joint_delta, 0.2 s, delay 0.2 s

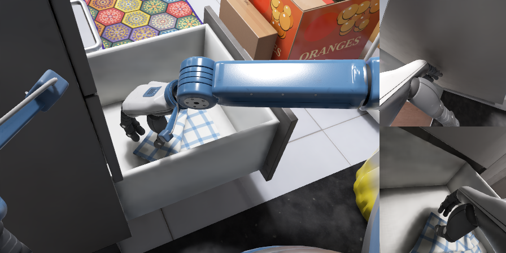R joints -19 31 -7 105 10 -47 29, 510 -402 198, 1 0 -100, 99 -13 1, 38, tips 21 37 177, 34 96 178, 9 96 178, -14 57 94, -30 56 85. L joints 75 27 -101 133 32 -98 106, 508 -3 529, 0 0 -100, -100 0 0, 136, tips 21 16 175, 30 -149 177, 6 -149 178, -18 -150 173, -40 -147 146. Torso joints 34. Camera 236 22 911, 21 -56 -80, -93 -37 2

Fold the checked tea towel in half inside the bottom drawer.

R520473482441475538493501t500500500i500499500m500499500r500500500l500500500
